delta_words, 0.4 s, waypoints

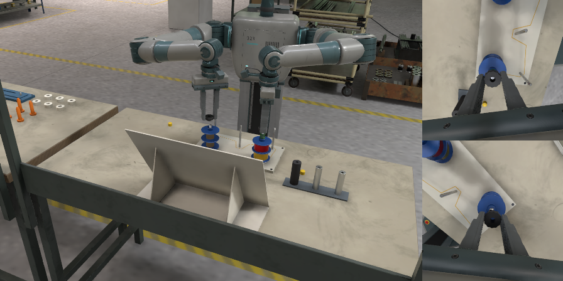R 5 634 1341, 0 100 1, -96 0 -26, 34. L 205 633 1254, -1 100 1, 13 0 99, 34. Base. Camera 787, 1 48 88, 100 -2 0

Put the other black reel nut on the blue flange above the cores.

R right 6 down 9 near 6 tipnear 1 ccw 1 close 10 L right 1 down 1 near 1 tipaway 0 close 10 B500500500
